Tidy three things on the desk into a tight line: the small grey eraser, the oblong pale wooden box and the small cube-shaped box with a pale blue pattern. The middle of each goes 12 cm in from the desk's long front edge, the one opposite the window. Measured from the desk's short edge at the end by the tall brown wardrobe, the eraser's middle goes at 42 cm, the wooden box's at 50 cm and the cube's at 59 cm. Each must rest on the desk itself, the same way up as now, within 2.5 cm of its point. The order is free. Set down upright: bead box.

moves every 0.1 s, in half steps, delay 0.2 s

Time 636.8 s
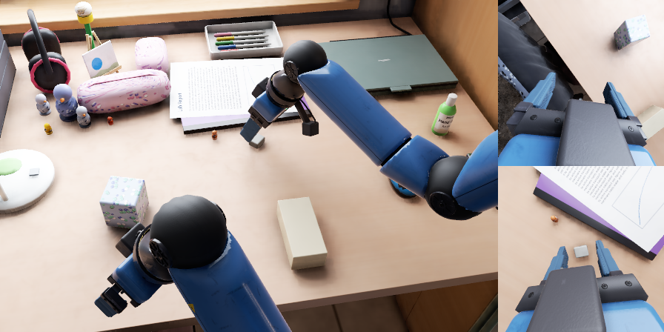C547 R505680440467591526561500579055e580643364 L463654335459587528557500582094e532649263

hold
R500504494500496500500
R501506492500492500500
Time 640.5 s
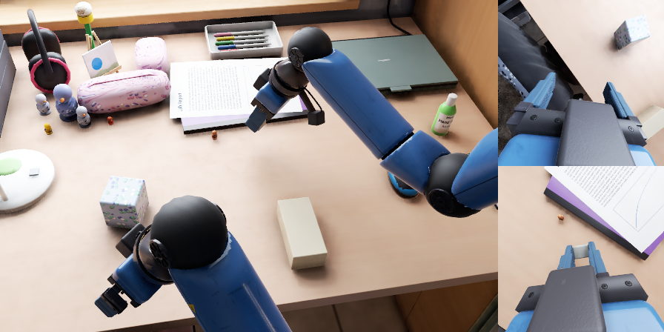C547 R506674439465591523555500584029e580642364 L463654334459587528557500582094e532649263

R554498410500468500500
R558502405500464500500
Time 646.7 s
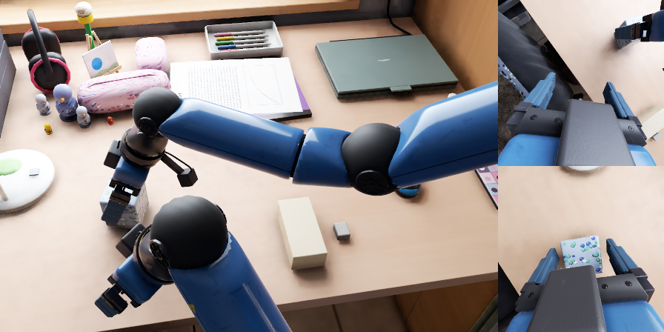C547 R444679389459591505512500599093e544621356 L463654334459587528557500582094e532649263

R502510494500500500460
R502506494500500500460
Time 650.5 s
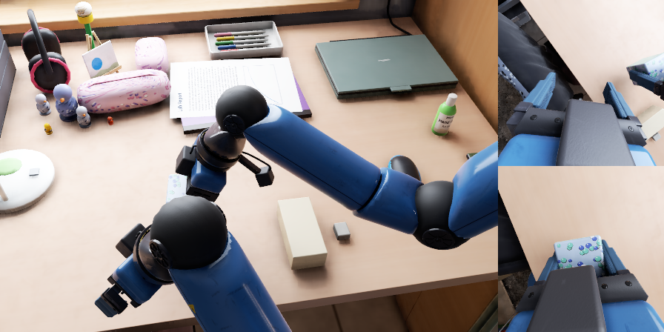C547 R476671380457590498495500600069e572643349 L463654334459587529557500582094e532649263

R581530469501488498500
R555540478501490498500
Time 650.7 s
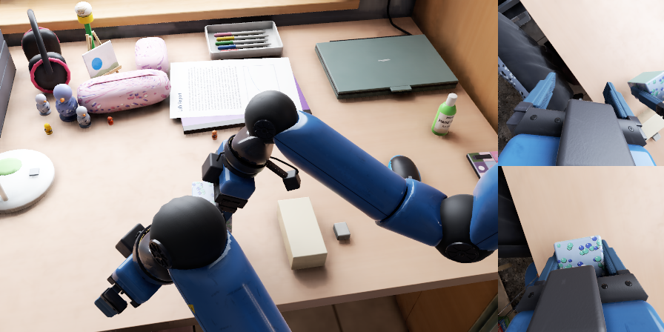C547 R487672377457590495489500599069e581647346 L463654334459587529557500582094e532649263

R530544486
R511538493
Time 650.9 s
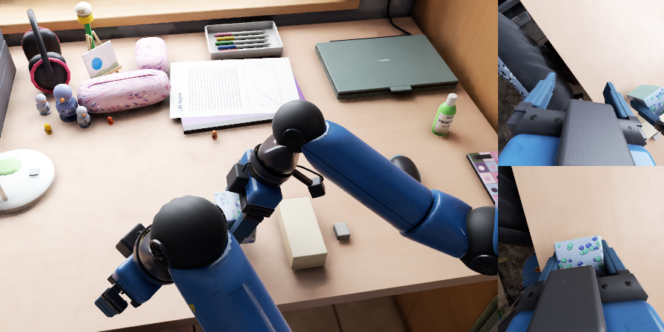C547 R496675374458590494484500599069e590649343 L463654334459587529557500582094e532649263

R501526496
R499514496
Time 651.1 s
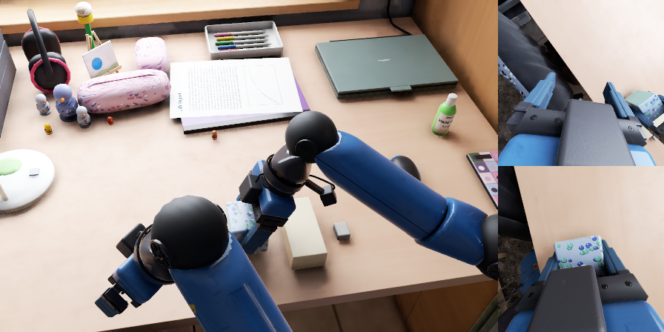C547 R499680372458590493482500598069e594650342 L463654334459587529557500582094e532649263

R501508496500500500516
hold
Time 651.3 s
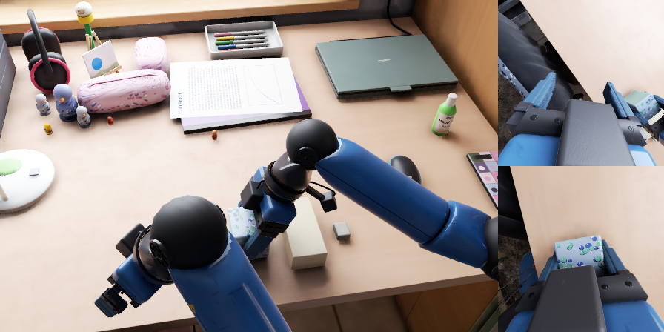C547 R500682372458590493482500598069e595650342 L463654334459587528557500582094e532649263

hold
hold
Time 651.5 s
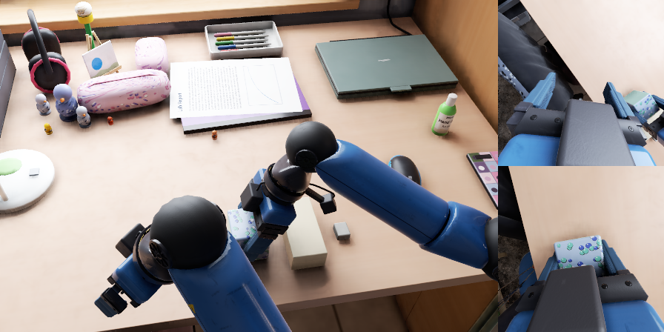C547 R500683372458590492482500598069e596650341 L463654334459587528557500582094e532649263

hold
hold
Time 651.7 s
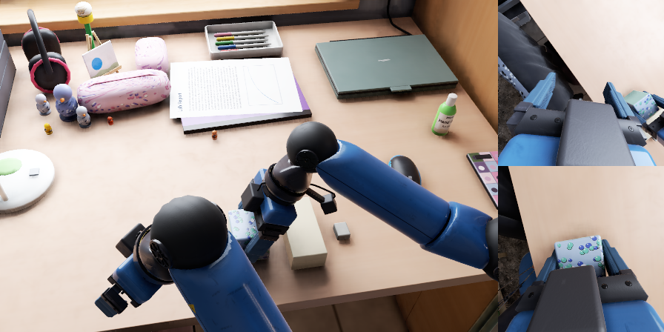C547 R500683372458590492482500598082e596650341 L463654334459587529557500582094e532649263

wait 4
R497502495
hold
hold
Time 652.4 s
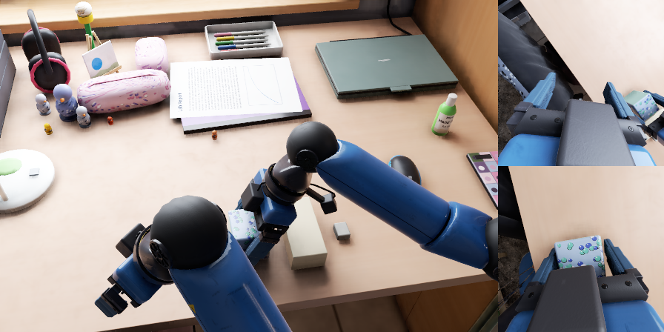C547 R500683372458590492482500598085e596650341 L463654334459587529557500582094e532649263

hold
R499484496
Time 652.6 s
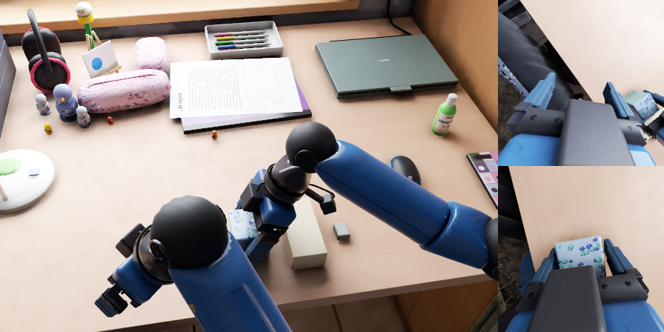C547 R500683372458590492482500598085e595650341 L463654334459587529557500582094e532649263

R499464496500500500509
R501438496
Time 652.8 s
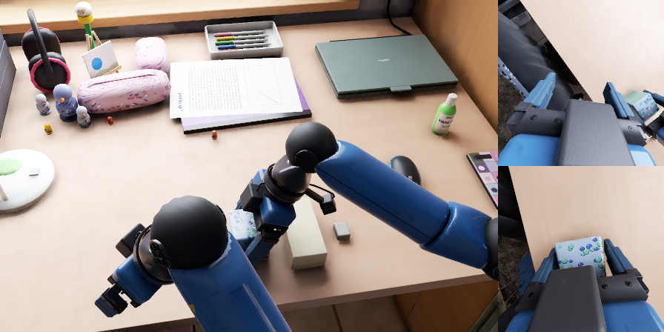C547 R500682372458590492482500598085e595650342 L463654334459587528557500582094e532649263

R506418496
R525412489498500506500
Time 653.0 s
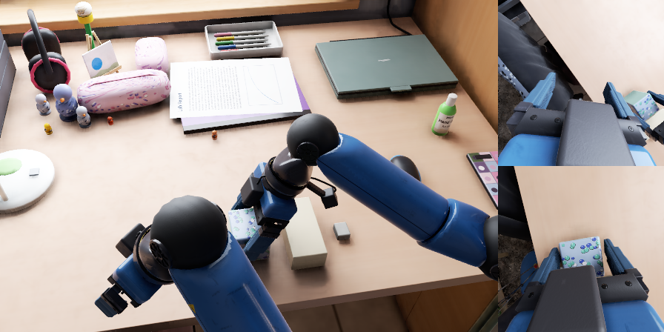C547 R500678372458590492482500598087e595650342 L463654334459587529557500582094e532649263

R546418481498500512500
R562430476497500516500
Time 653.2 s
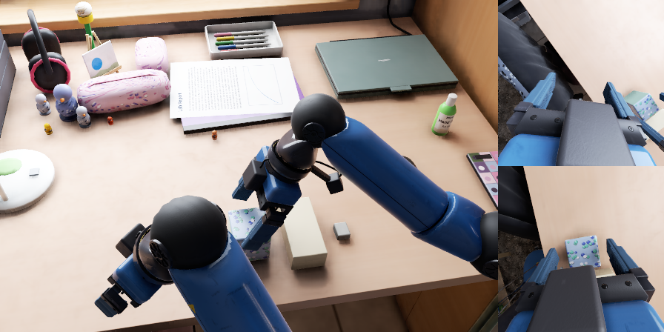C547 R501667372457590492482500598094e592650343 L463654334459587529557500582094e532649263

R567442473496498518500
R553460477498498514500
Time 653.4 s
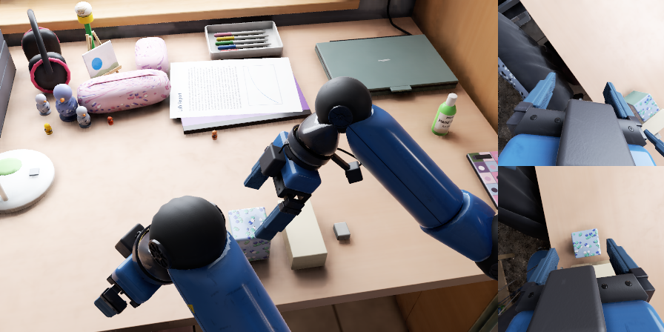C547 R507659370452587492483500598094e595650342 L462654334459587529557500582094e532649263

R535476482499500510500
R516490488
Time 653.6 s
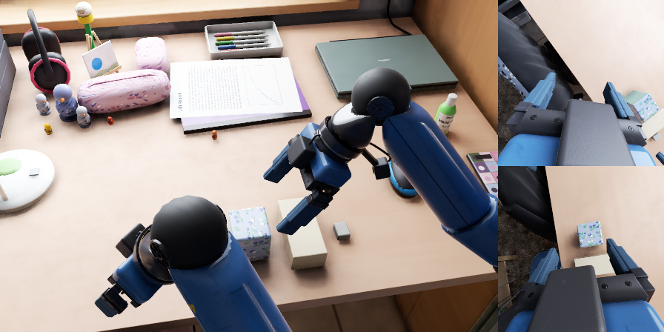C547 R514653368446584490482500598094e601651340 L463654334459587529557500582094e532649263

hold
hold
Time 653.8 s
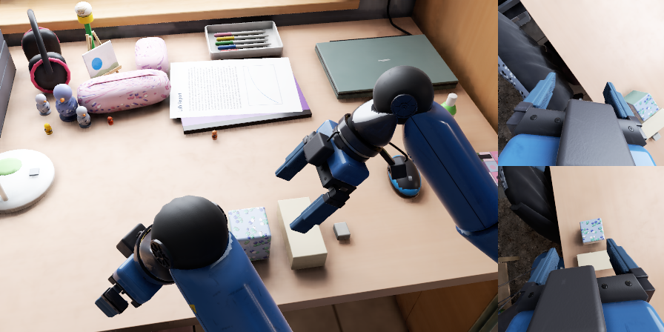C547 R518650367443582490482500598094e605651338 L463654334459587529557500582094e532649263

hold
hold
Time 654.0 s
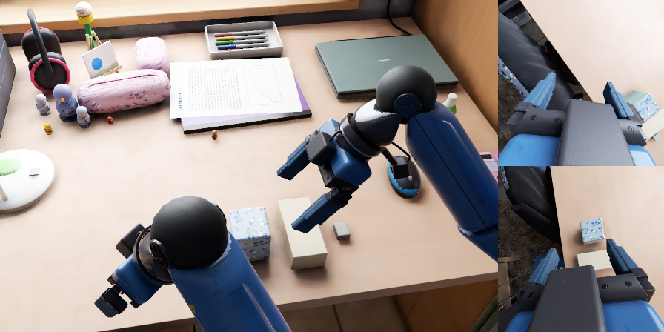C547 R518650367443582490482500598094e606652338 L463654334459587529557500582094e532649263

hold
hold
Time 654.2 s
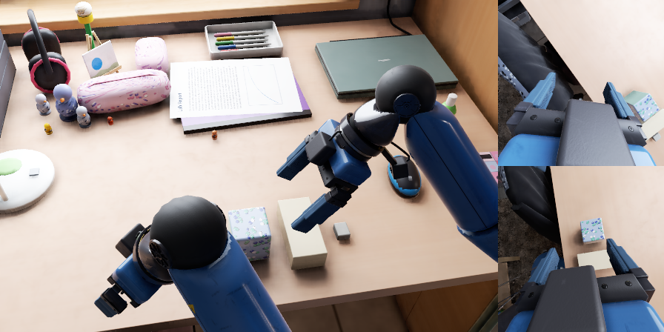C547 R518650367443582490482500598094e606652338 L463654334459587528557500582094e532649263

hold
hold
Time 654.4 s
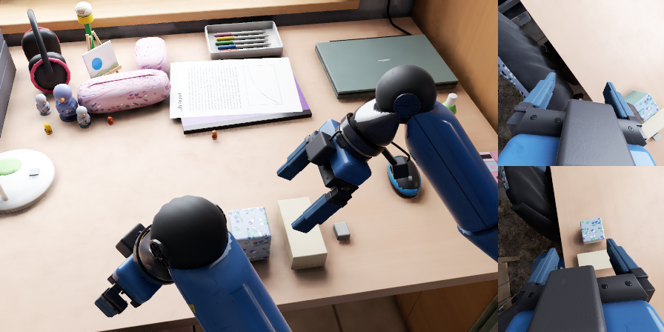C547 R518650367443582490482500598094e606652338 L463654334459587529557500582094e532649263

hold
hold
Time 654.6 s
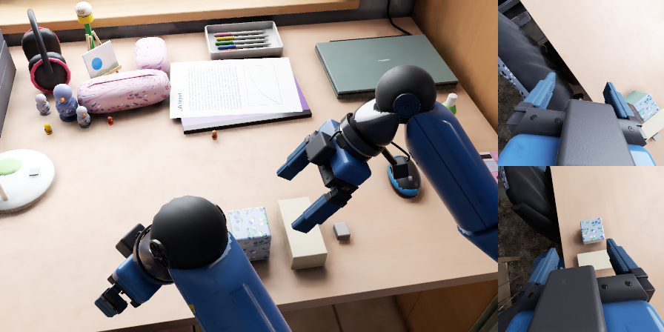C547 R518650367443582490482500598094e606652338 L463654334459587529557500582094e532649263

hold
hold
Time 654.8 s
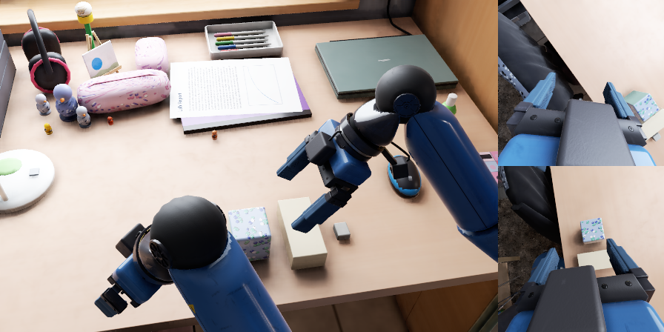C547 R518650367443582490482500598094e606652338 L463654334459587528557500582094e532649263

done
